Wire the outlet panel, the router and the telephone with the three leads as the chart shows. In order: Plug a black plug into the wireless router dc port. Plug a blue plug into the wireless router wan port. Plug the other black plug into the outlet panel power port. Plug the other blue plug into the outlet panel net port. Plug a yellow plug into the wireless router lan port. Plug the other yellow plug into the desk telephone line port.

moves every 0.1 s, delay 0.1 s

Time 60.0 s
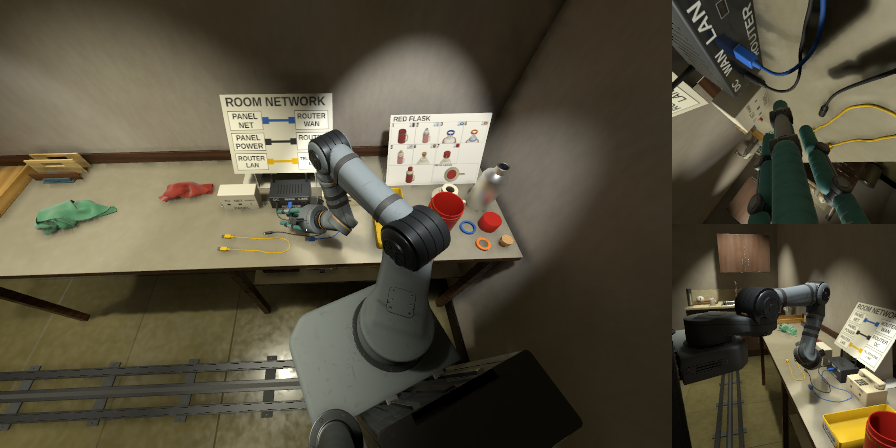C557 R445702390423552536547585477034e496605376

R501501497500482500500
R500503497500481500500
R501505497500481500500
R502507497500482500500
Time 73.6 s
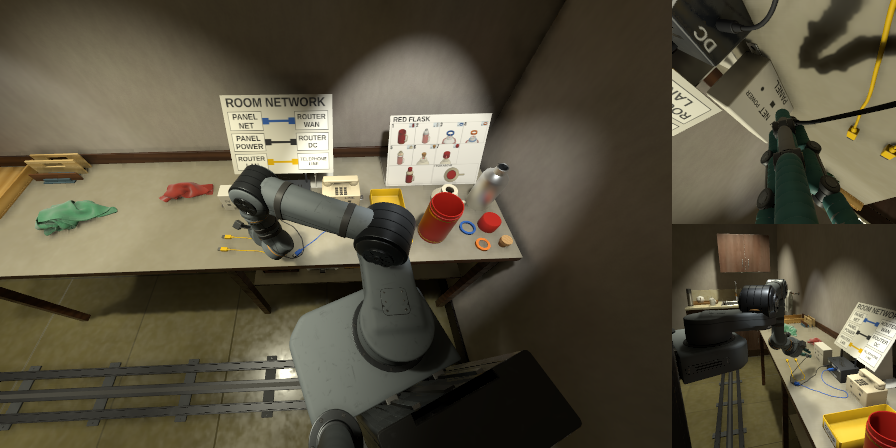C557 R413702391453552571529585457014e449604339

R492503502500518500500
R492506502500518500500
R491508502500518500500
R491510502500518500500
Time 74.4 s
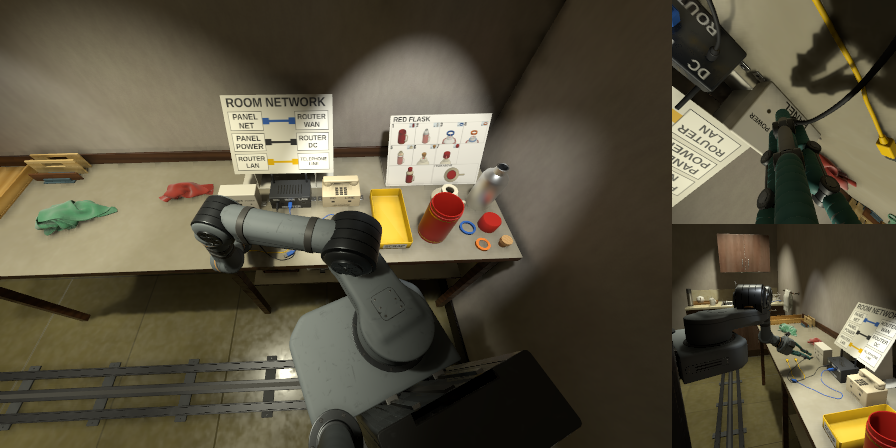C557 R407708395492552585505585448014e432614329

R498506514
R498503510500501501500
R499501505
hold
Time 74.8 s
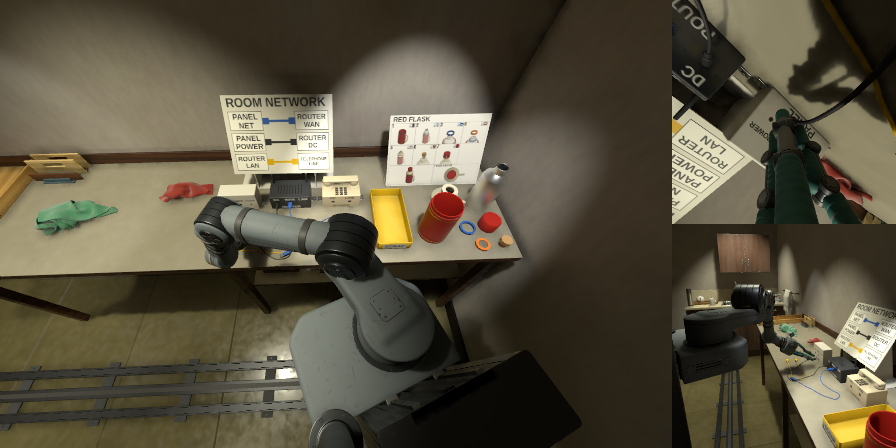C557 R406710399495553585503585447014e432617331

hold
hold
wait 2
R500499503
R499498507501500499500
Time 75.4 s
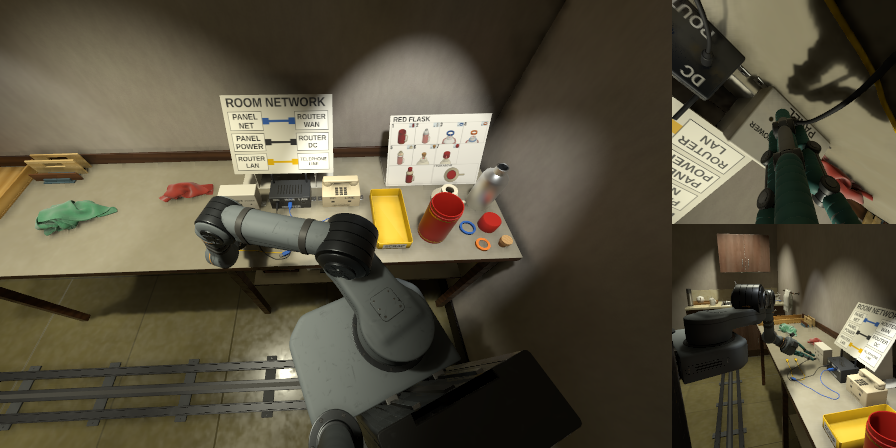C557 R406710400495552585503585448014e432617332

R499499510
R499500511
R500500510
R500500508
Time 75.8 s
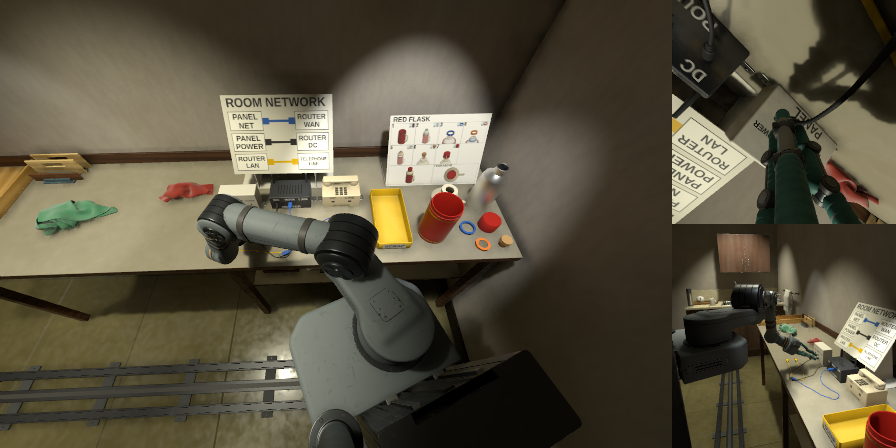C557 R405710404496552585503585448014e433618334

R500500506
R500500505
R500500506
R500500507
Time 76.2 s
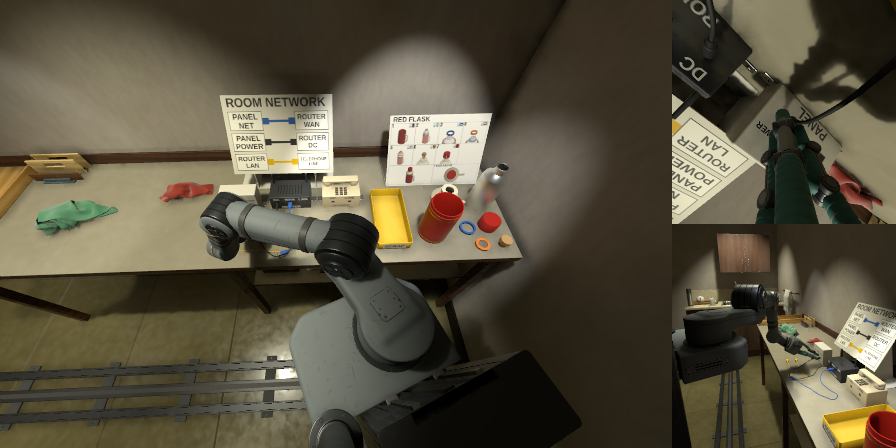C557 R405710406495552585504585448014e434618336

R500500507
R499500508
R499500511
R500500514
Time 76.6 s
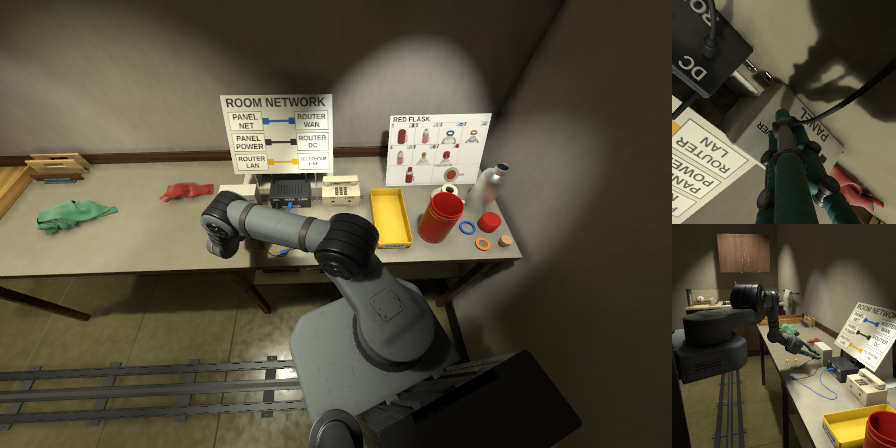C557 R405710408496553585504585448014e434618337

R500500513
R500500511
hold
R500500510
R501500505
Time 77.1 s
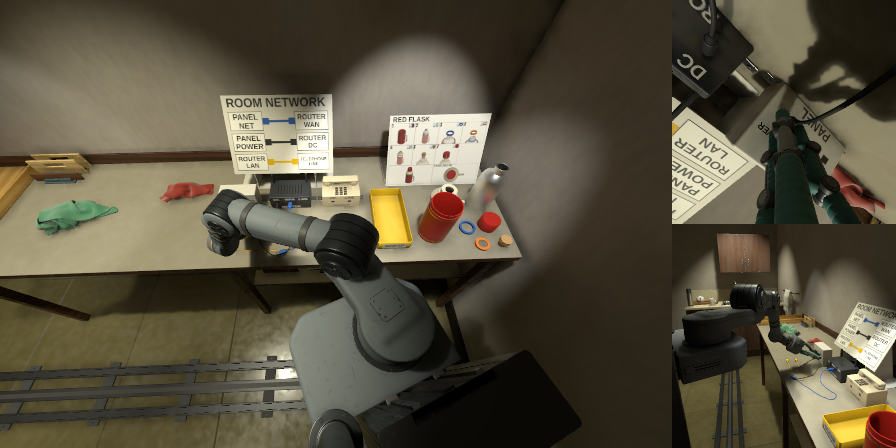C557 R405710409495553585504585447014e434618338

R501500500
R501500499
hold
hold
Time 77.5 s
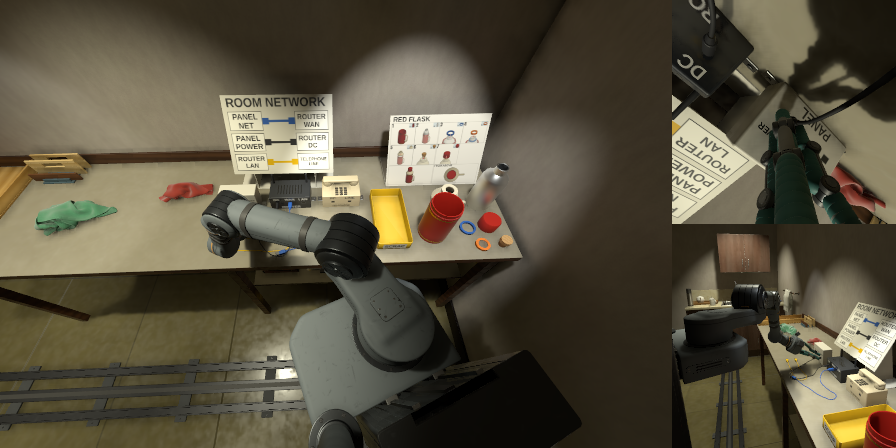C557 R405710408495552585503585448014e434618336

hold
hold
hold
R501500498500500500514
R501500497500500500520
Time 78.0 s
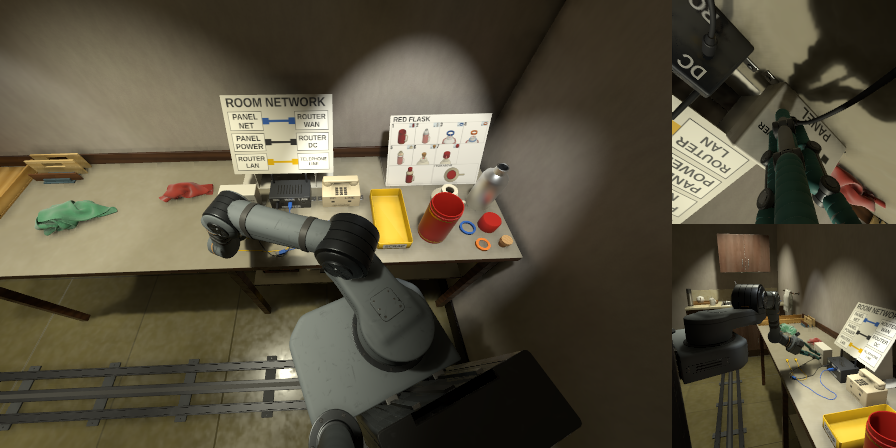C557 R405710408495552585503586448014e434618336

R500500495
R499499494
R499495489
R500491484
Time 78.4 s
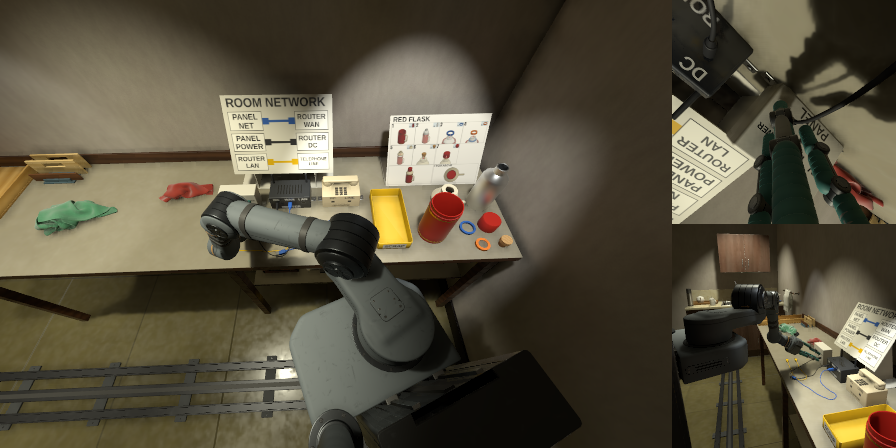C557 R405710405495552585504586448034e433617335

R501486481
R501483479
R501484482
R501488488
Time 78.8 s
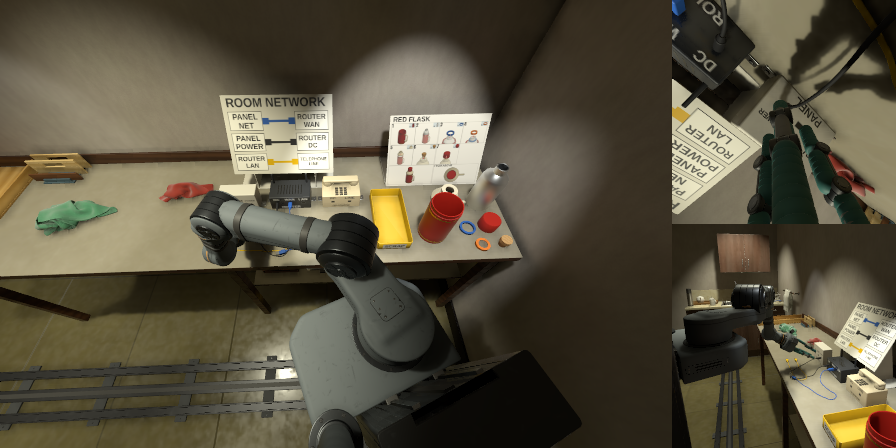C557 R405703397494552585503585448034e431609329

R501494495
R500498499
hold
hold
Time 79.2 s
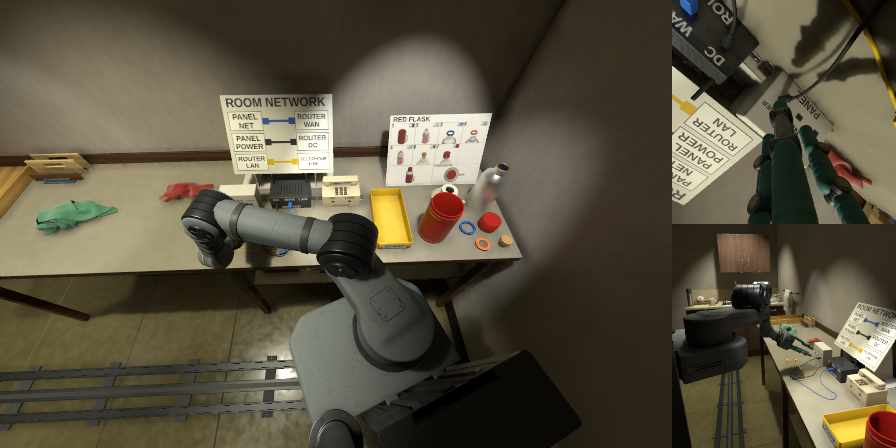C557 R406701395495552585503585448034e431607328

R503500499500497500500
R507501497500492500500
R512501496500488500500
R515501495499485500500
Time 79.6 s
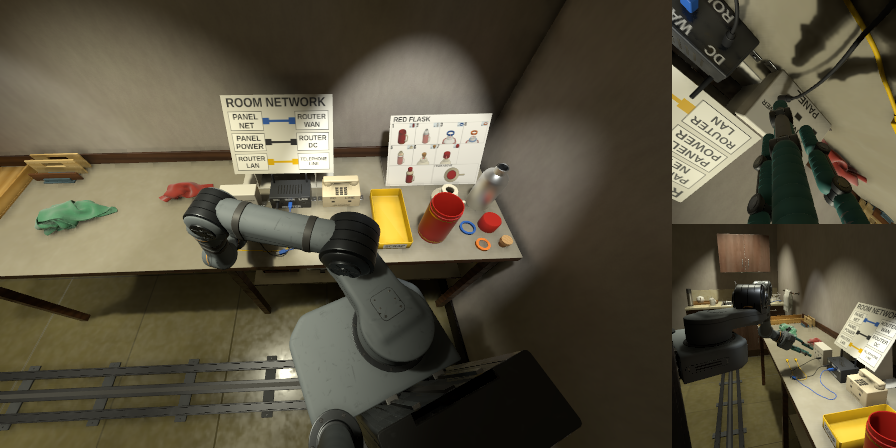C557 R408701394488552585508586449034e435605329

R516502493499483500500
R517503493499481500500
R517503493499481500500
R517502493499481500500
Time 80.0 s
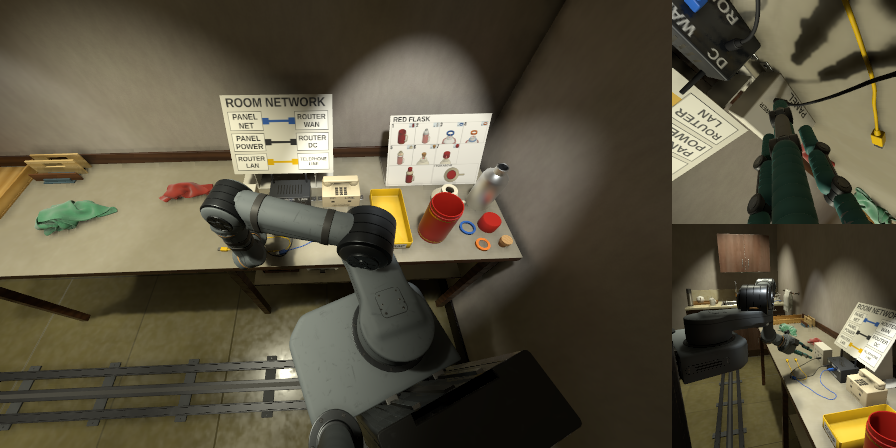C557 R415702391467553578521585452034e445604334

R517501492499481500500
R518501492500481500500
R517501492500481500500
R518501492499480500500
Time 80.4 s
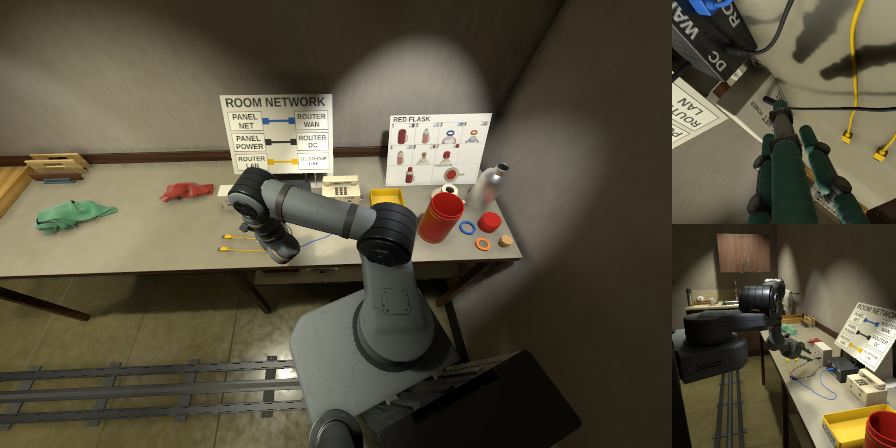C557 R423702387446553566534585459034e458604344

R518501492499480500500
R519501492500481500500
R518500492500481500500
R518500492500480499500
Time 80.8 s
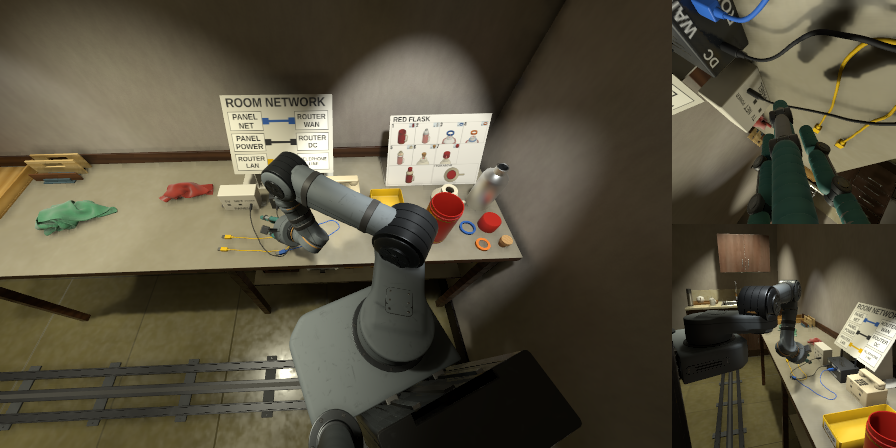C557 R431703383430554548544584470034e474605359

R519500493500480499500
R520500493500480500500
R520499493499480500500
R519499492499481500500
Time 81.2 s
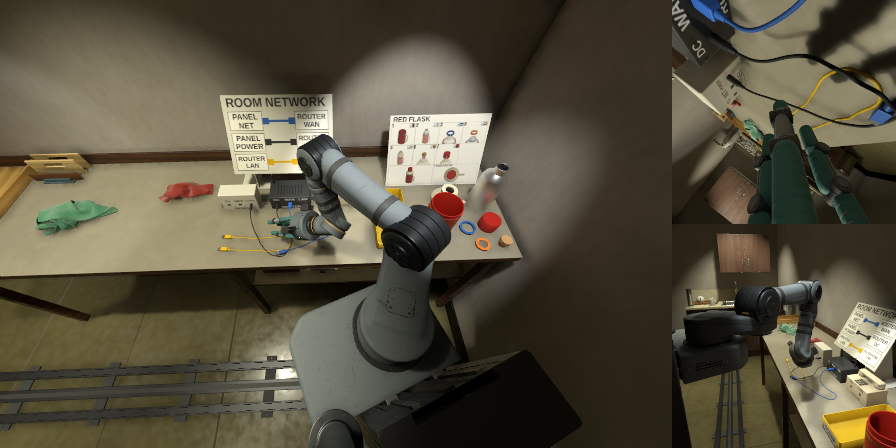C557 R439703379420554526552584483034e493604373

R520500492500481500500
R520501492500480499500
R520503493500480499500
R520505493501480499500
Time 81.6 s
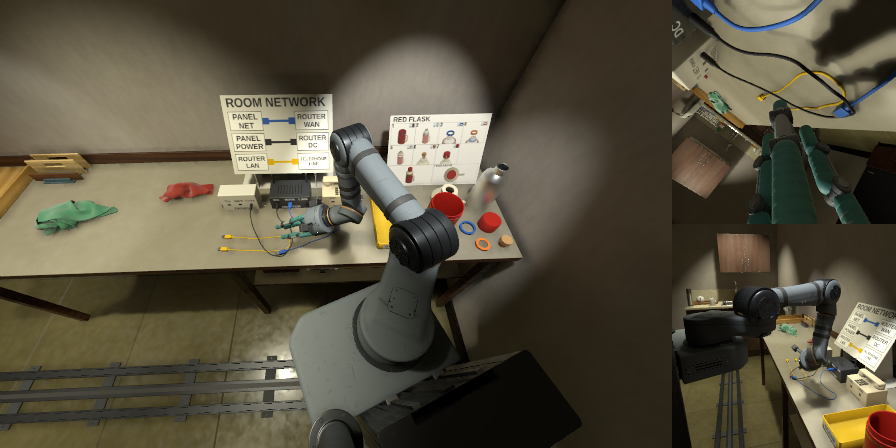C557 R447703375416555501555584498034e510603380

R521506492501480499500
R521506493500481499500
R519506494500483499500
R515506494500486499500
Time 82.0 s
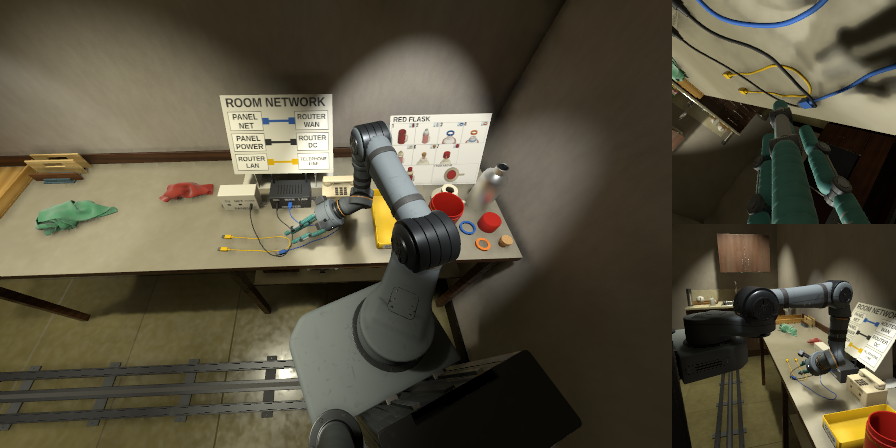C557 R456705372419555478553584514034e520606383

R511504495500490499500
R507503497500493499500
hold
R501500500
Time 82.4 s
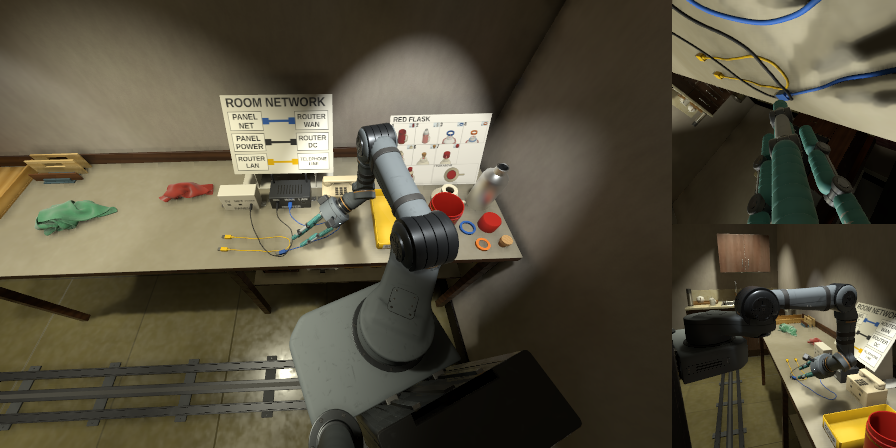C557 R461707370424556467551583522034e521607384

hold
hold
R483504493500501502490
R467508487499502503500
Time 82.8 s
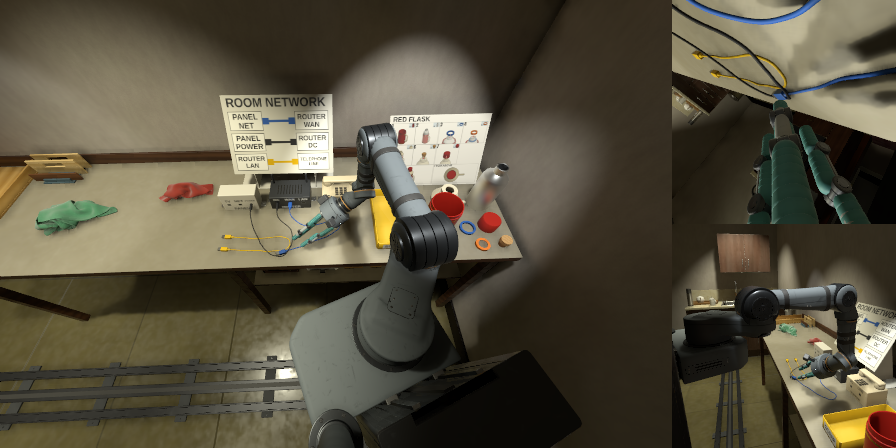C557 R460707370423555467551583521034e519608384

R466512487499503503500
R475514492499504503500
R485515496499503503500
R492514498500502503500
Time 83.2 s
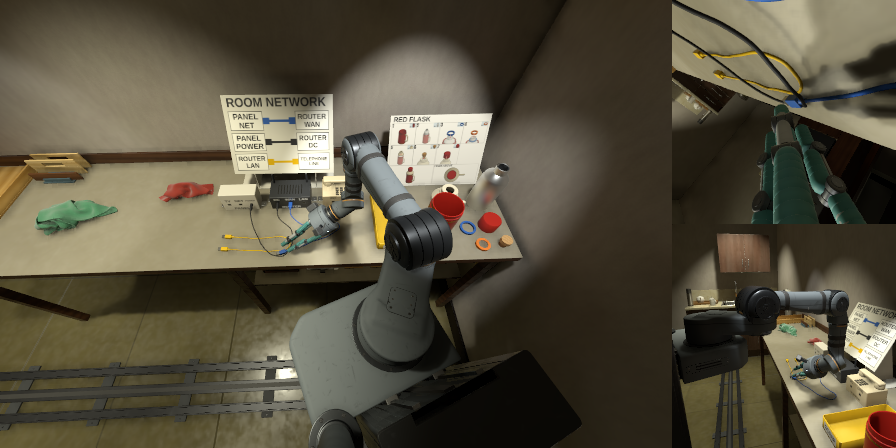C557 R448712365420552469548586518024e510616383

R496511499
R498508499500501500500
R499505500
R500504500
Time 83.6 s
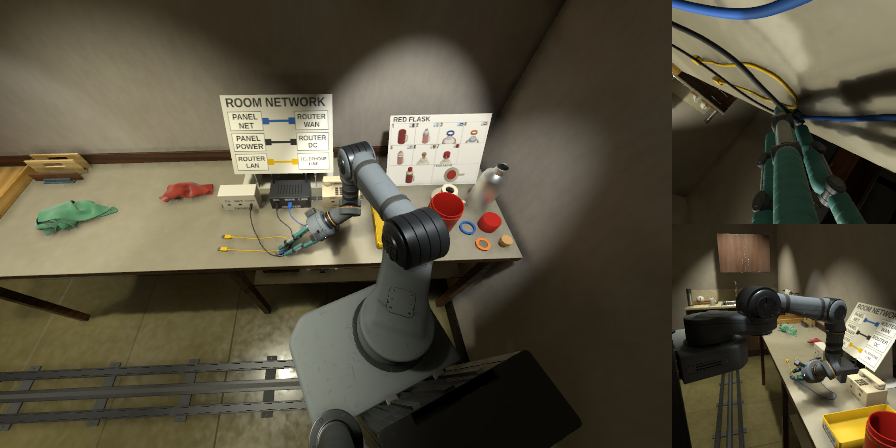C557 R446717364419550470547587517024e509621382

hold
hold
R500501501500500500476
R500501500
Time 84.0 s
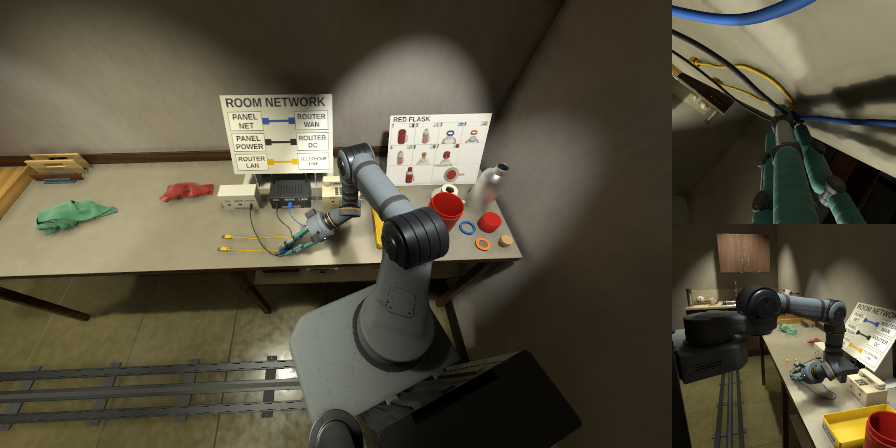C557 R446717364419550470547587517024e509621382

hold
hold
hold
hold
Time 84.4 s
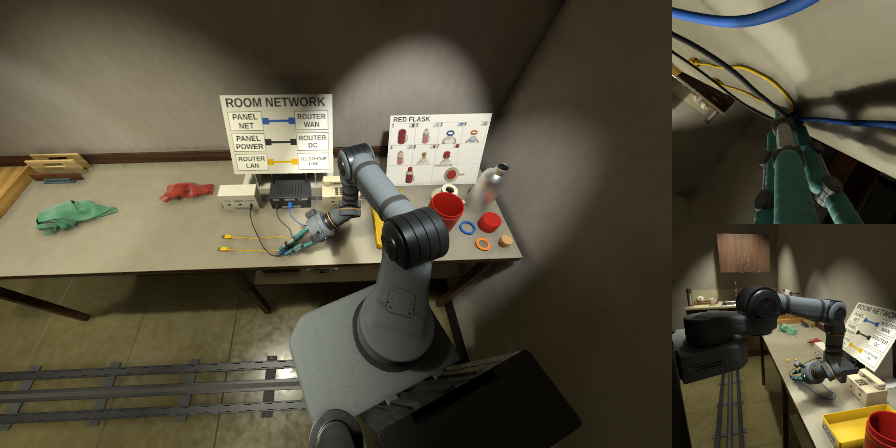C557 R446717364418550470547587517018e509622382

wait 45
R500501500
hold
hold
R500500500
R500496500
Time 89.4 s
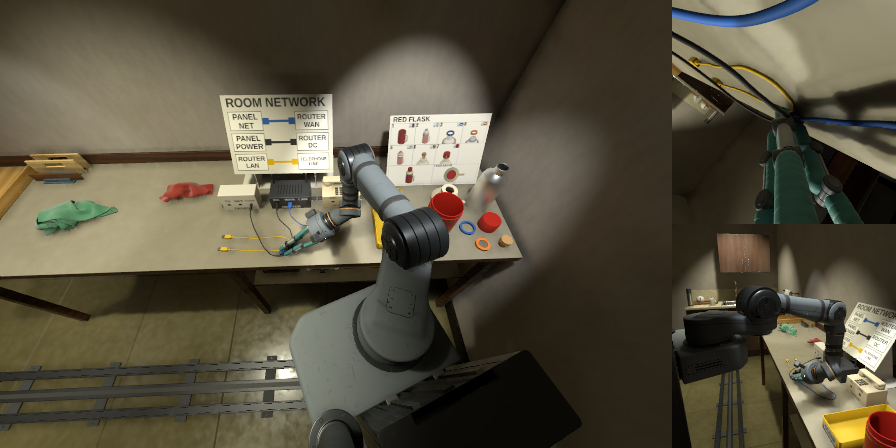C557 R446717364418550470547587517018e509622382

R500491500
R500485500
R500483500
R500486500
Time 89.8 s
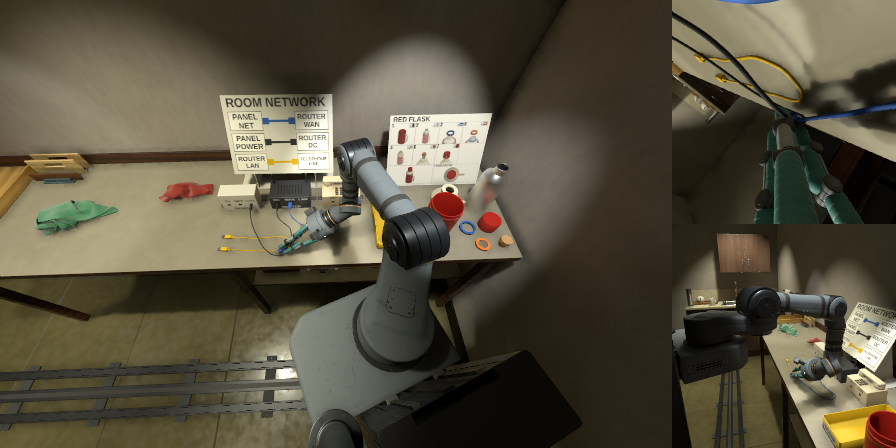C557 R446712364419550471547586517018e509615383

R500490500
R500495500
hold
hold
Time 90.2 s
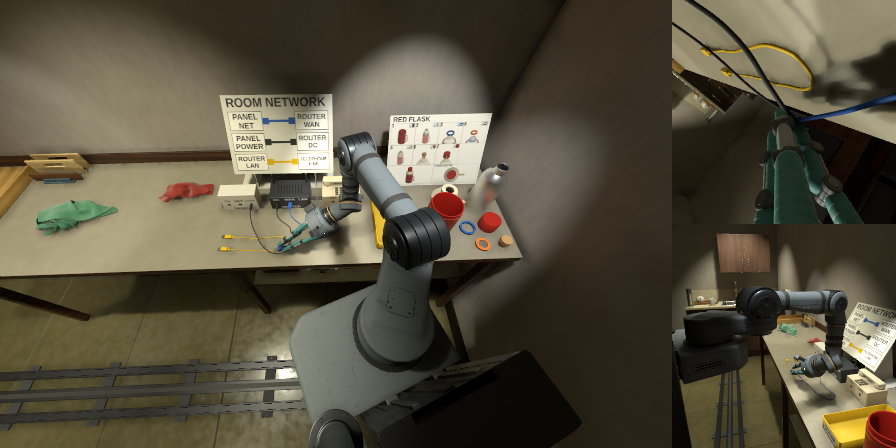C557 R446709364419550470547587517018e509613383

hold
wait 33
R496497502500504500500
R492494504500508500500
R488492506500511500500
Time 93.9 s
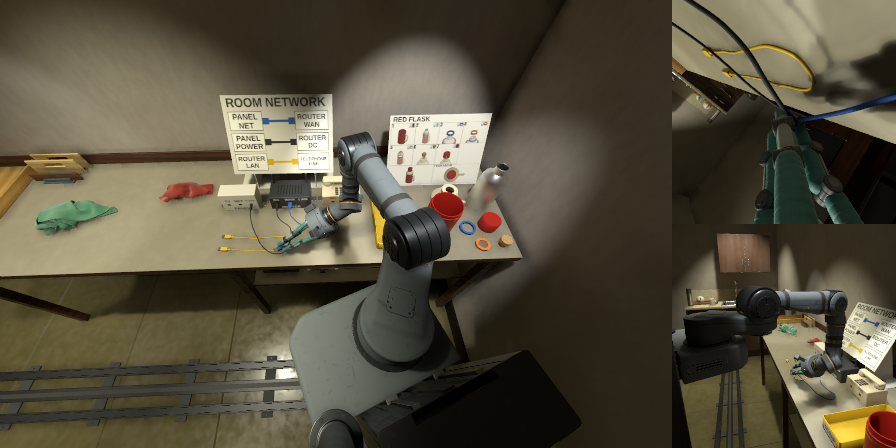C557 R445708365417550474548587515018e508612382

R485491507500514500500
R483489509500516500500
R482488510500518501500
R482489510500519501500
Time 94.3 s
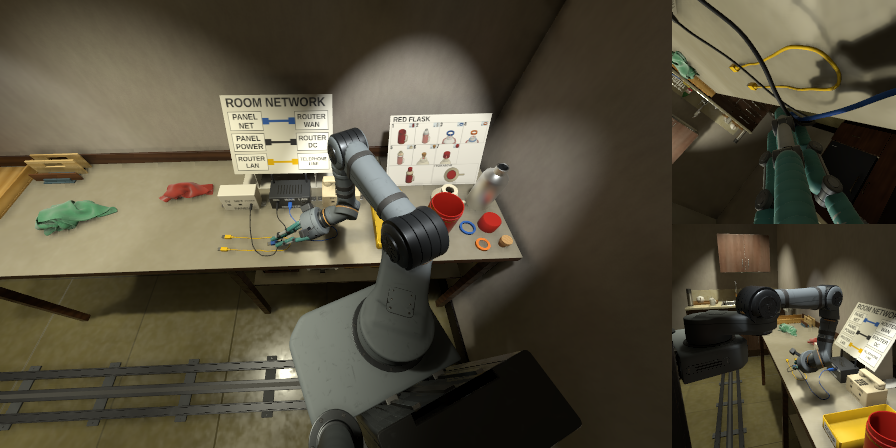C557 R438704368414550492550586504018e498607379

R482491510500519501500e469495477
R481495510500519500500e464498473
R482498510501519500500
R481500511501519500500
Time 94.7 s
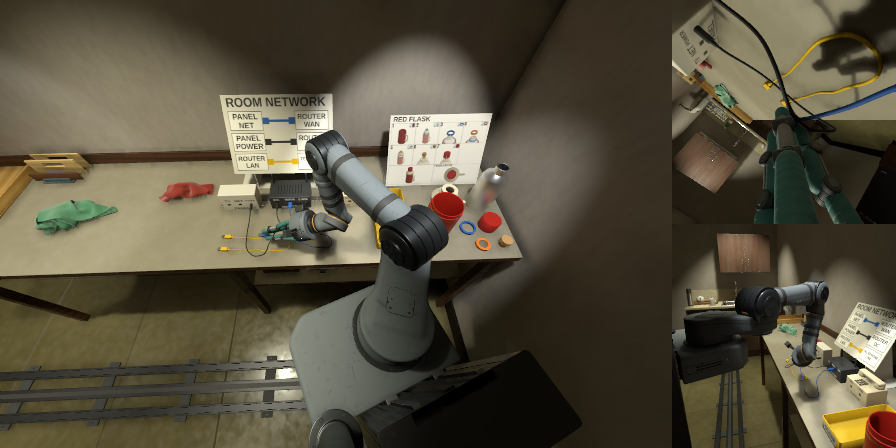C557 R430700373415551517549586489018e482605370

R481501511500519501500
R482500510500520501500
R482500509501520500500
R482500509501520500500
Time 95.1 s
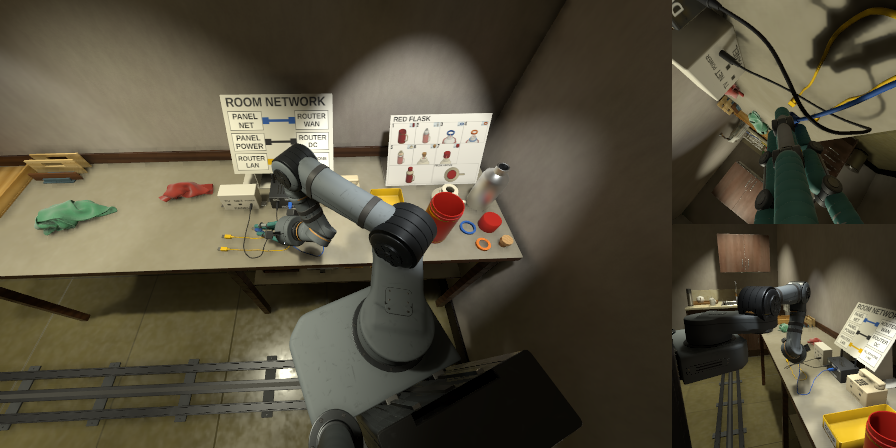C557 R423700377423550540545586476018e465606355

R481500510500520500500
R481500510500520500500
R482500509500520500500
R482499508500520501500
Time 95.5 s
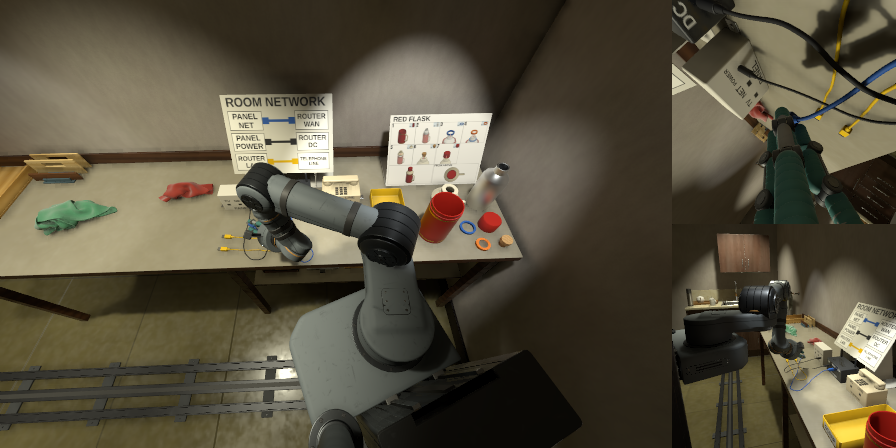C557 R415700381438550560536586465018e450605339

R482500509500520501500
R483501509500520500500
R483501509500519500500
R483503508500519500500
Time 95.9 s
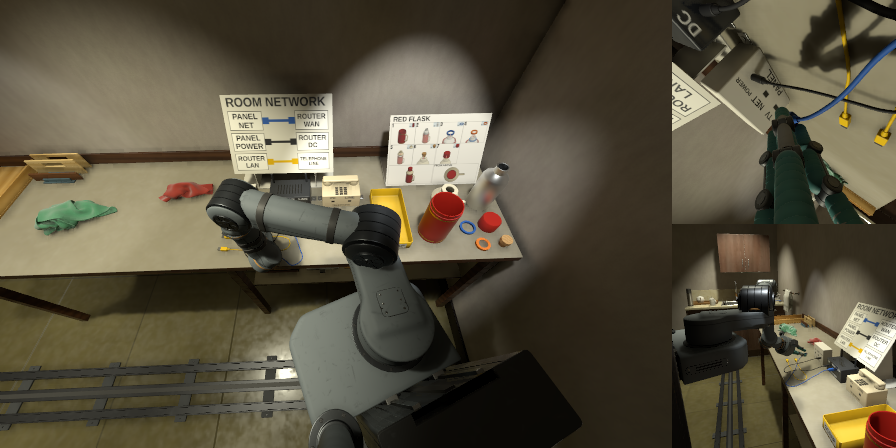C557 R408700385458550576524587456018e439604329

R483507508500519500500
R482510507500519500500
R482511508500519501500
R484511508500518501500
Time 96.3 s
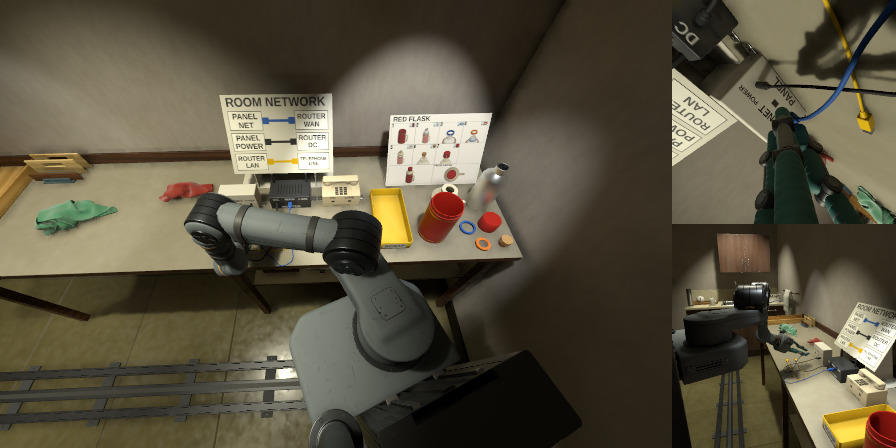C557 R400703389482550585511587452018e429611324

R486510508499516501500
R488509512499511501500
R491508517500507501500
R495506516500504501500
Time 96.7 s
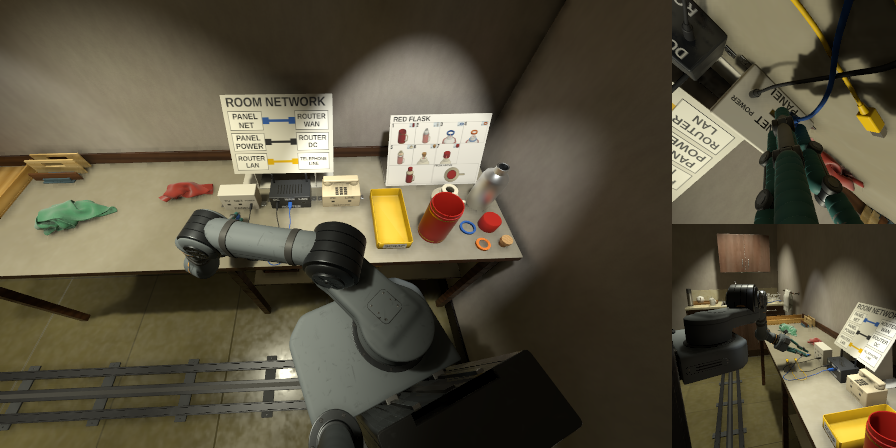C557 R395708394500550586500586450018e425621324

R498503511
R499501506
hold
hold
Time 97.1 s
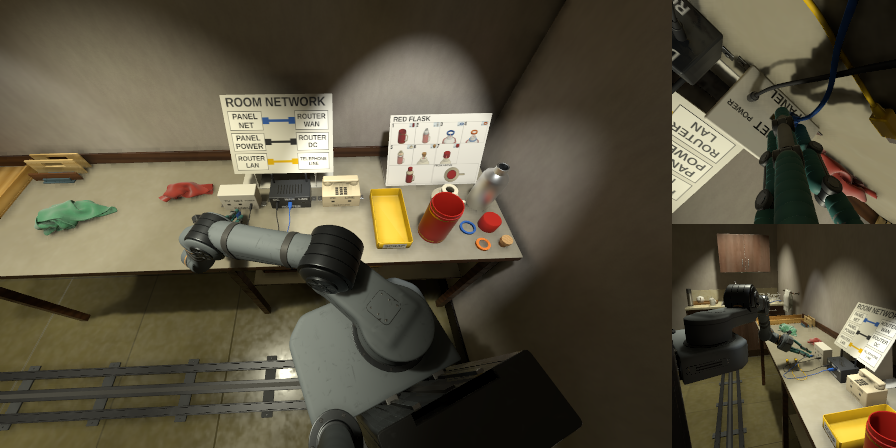C557 R394709397502550586499586450018e426623325

hold
hold
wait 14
R499499503
R498498506
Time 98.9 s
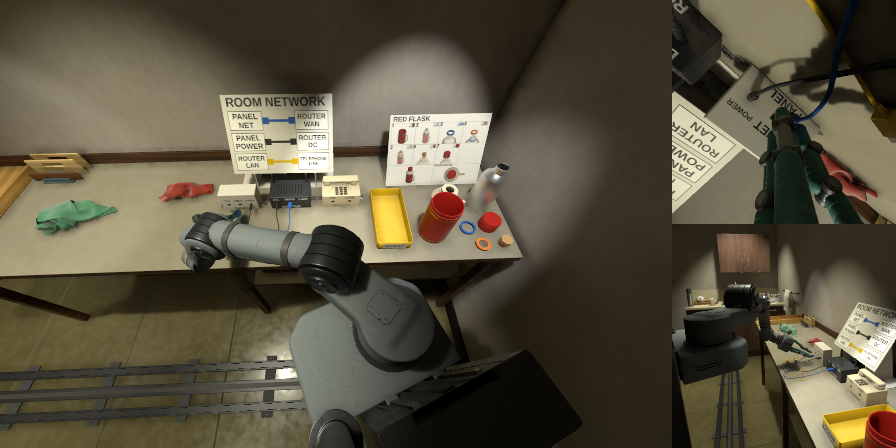C557 R394709398502550587498587450018e426623325

R499499509
R499500511
R499500510501500500500
R500500508
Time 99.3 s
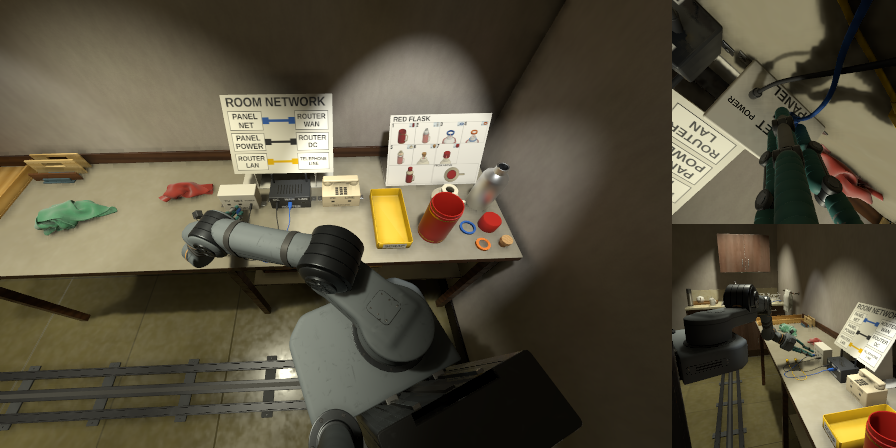C557 R393709402502550587498587450018e427625328

R500500506
R500500506
R500500506
R500499506
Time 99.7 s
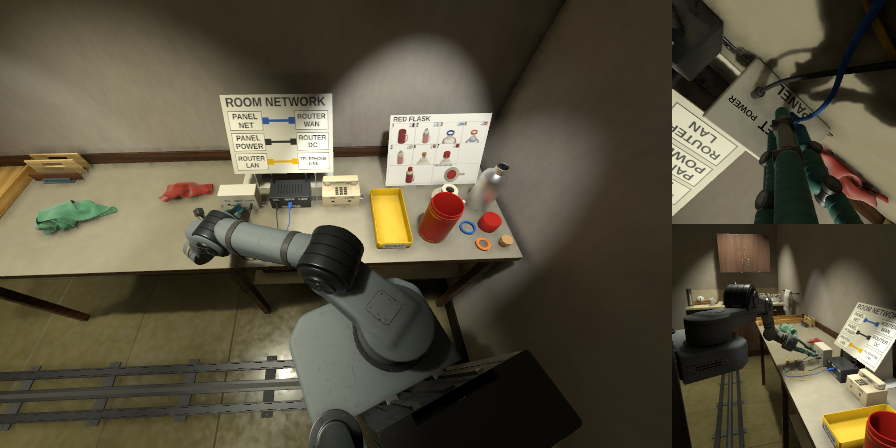C557 R393709405502550587499587450018e427626329

R500499508500500500500
R500499510
R500500511
R501500513
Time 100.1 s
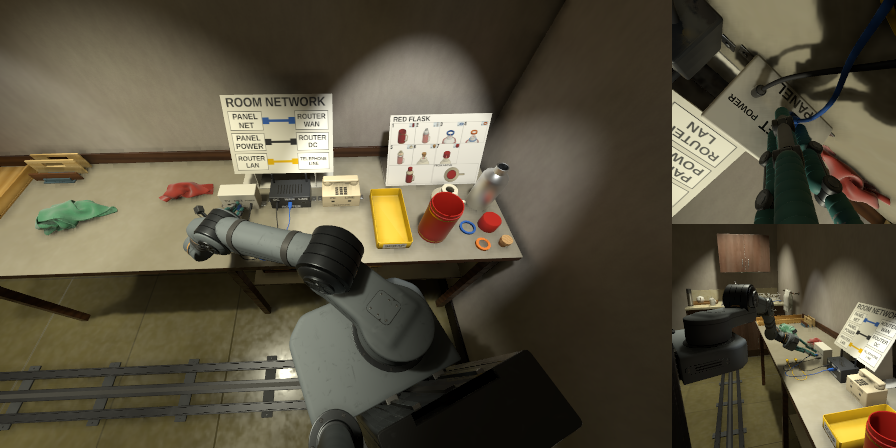C557 R393709407502551586499586449018e428627331

R501500513
R501500510
hold
R501500509
R501500504
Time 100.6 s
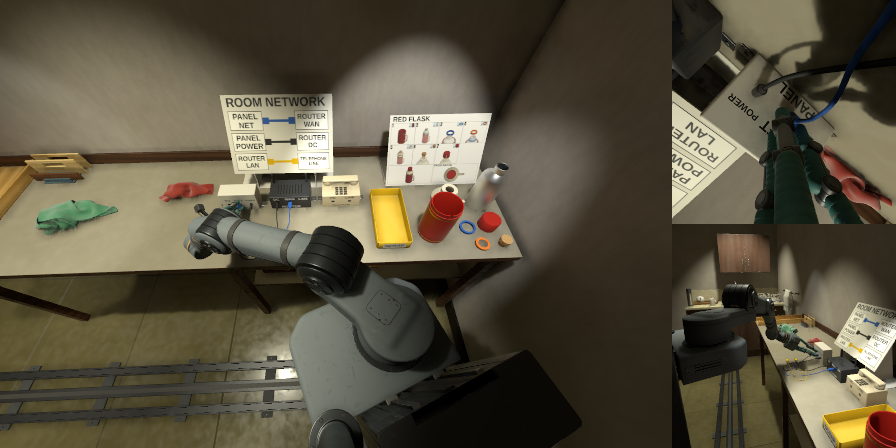C557 R393709408502551586499586449018e428627331

R502500499
R502500498
hold
hold
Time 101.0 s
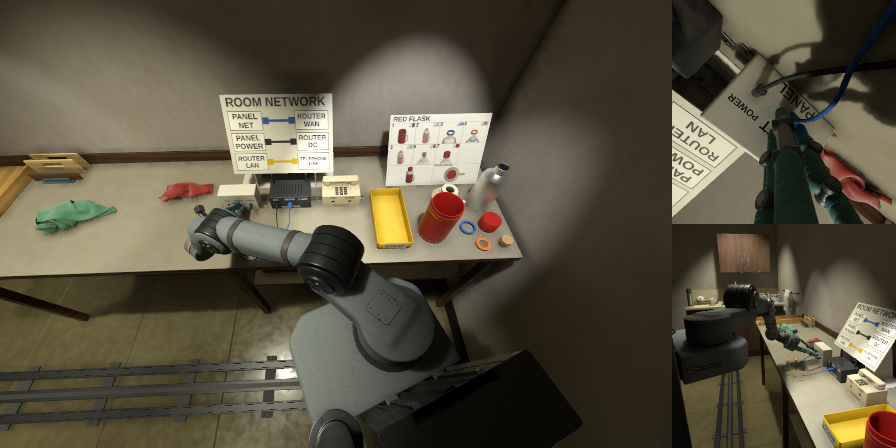C557 R393709407501550587499587450018e428627330

hold
hold
hold
R501499498500501499515
R501500497500501499516
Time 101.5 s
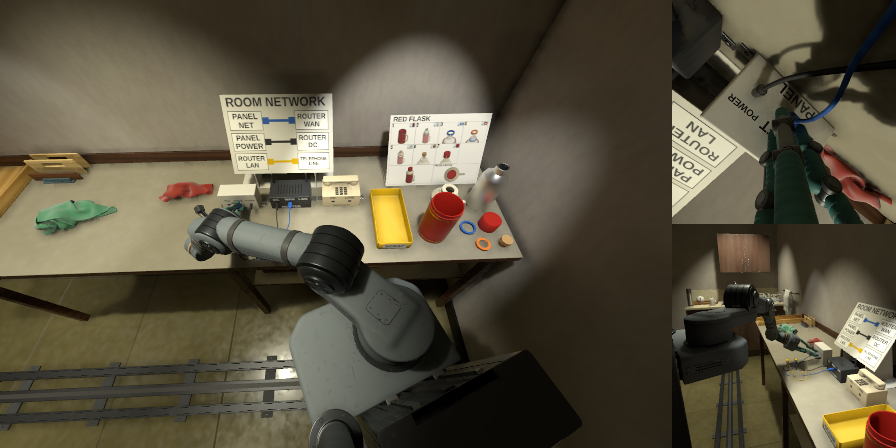C557 R393709407502550587499587450018e428627330

R501500494
R500499492
R500495489
R501491485
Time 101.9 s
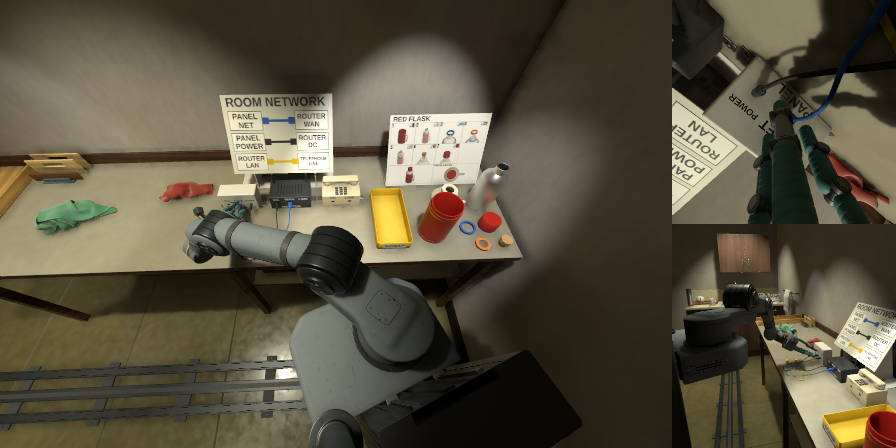C557 R393708404502550587499587450034e427625328

R501486480
R501483479
R501484483
R501488488
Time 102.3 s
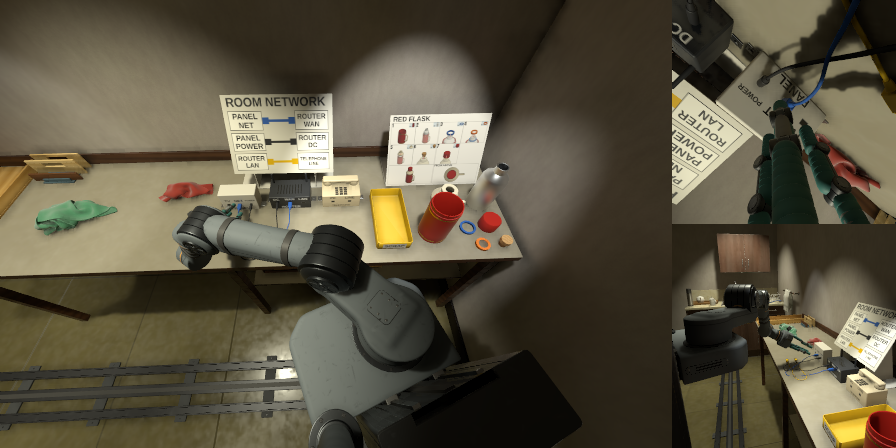C557 R394701396502550587499587450034e424615324

R501493494
R500498498
R500500499500500500500
hold
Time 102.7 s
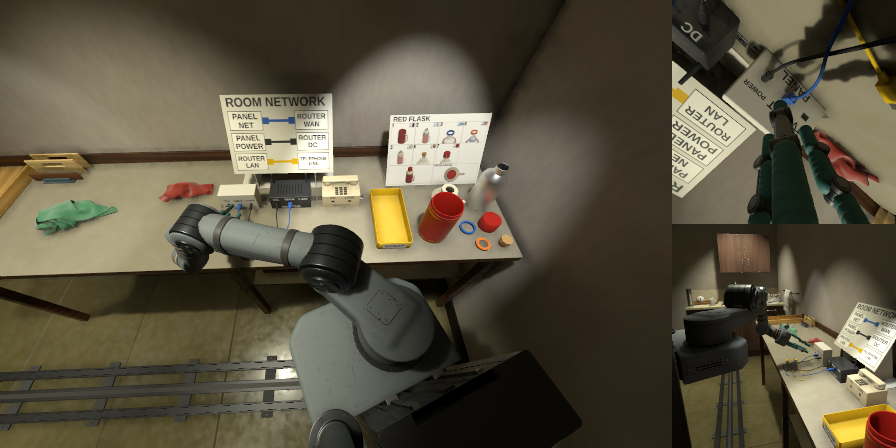C557 R394700394502550587499587450034e424613323

hold
R500501500500497500500
R501501499500493500500
R503501498500488500500
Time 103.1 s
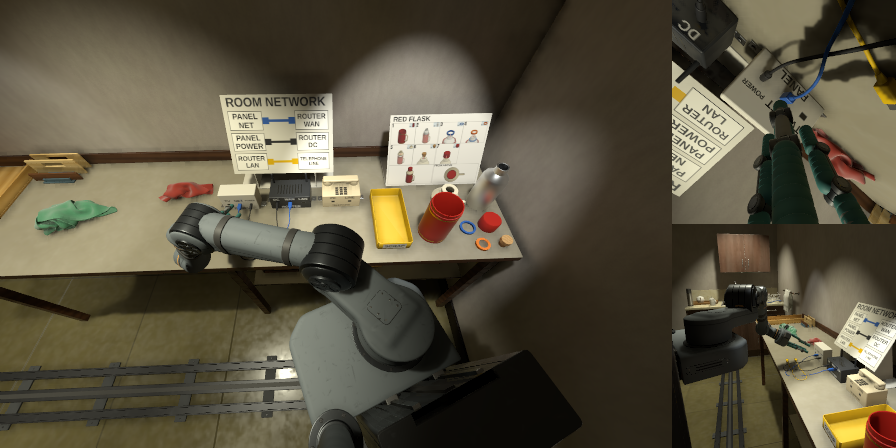C557 R394700393498550587501587450034e425611324

R503502497500485500500
R504503496500483500500
R503503495500482500500
R504503495499482500500
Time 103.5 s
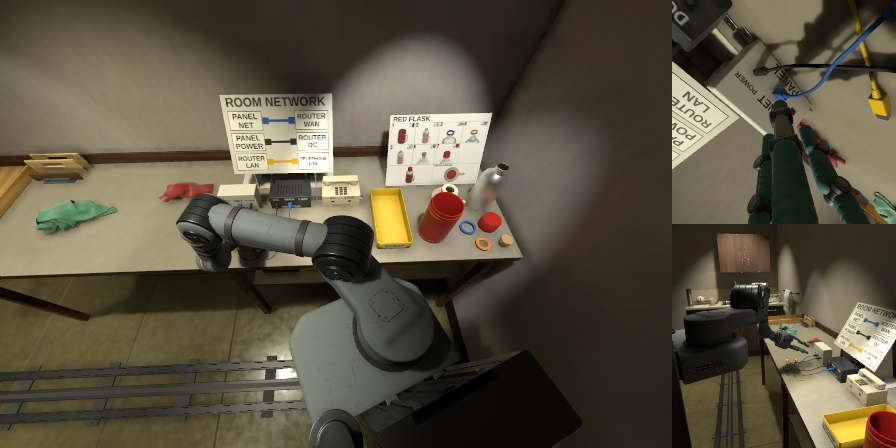C557 R396701391476549584514587452034e431607327

R504502495499482500500
R504502496500482500500
R503501495500482500500
R504501495499482500500
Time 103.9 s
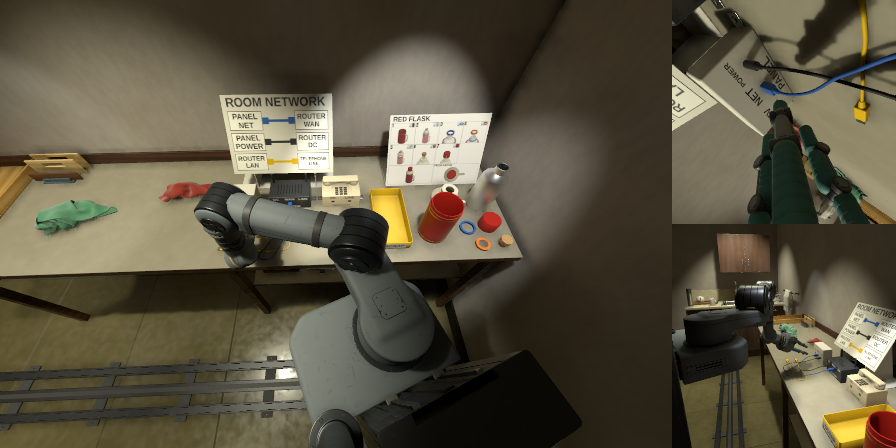C557 R398702389455550574526587457034e439606334

R504501495499482500500
R504500495500481500500
R504500495500481500500
R504500495500481500500
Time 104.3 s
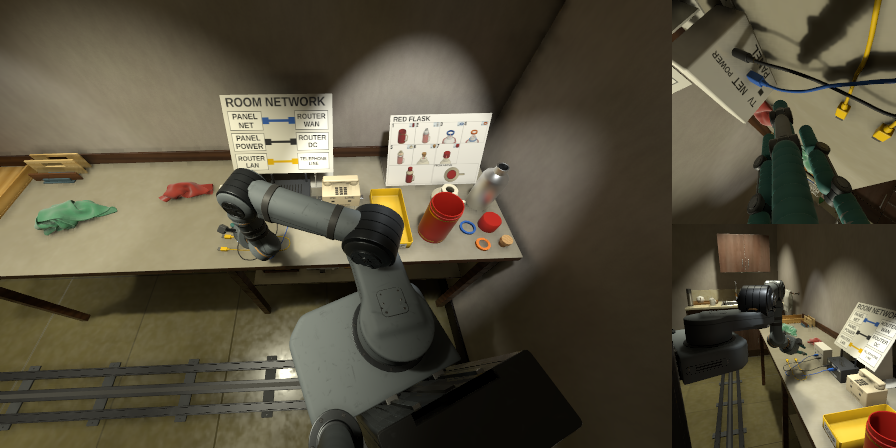C557 R400702386437551559537586465034e449605344

R504500495500481500500
R505500495500481500500
R505500495500481500500
R505502495500481500500
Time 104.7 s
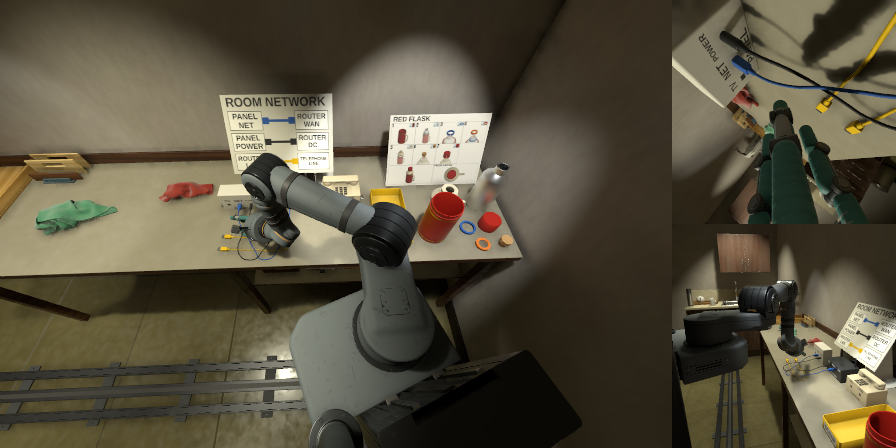C557 R402702383423551539545586477034e459605355

R505503495500481500500
R505505496500482500500
R505508496500482500500
R506508496500483500500
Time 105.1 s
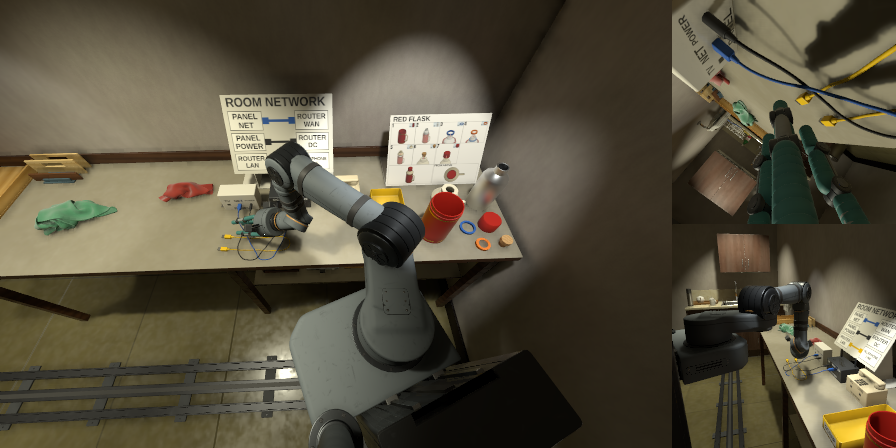C557 R404705380416551517550586490034e470608366

R505507497500485500500
R504505498500489500500
R503503499500493499500
hold
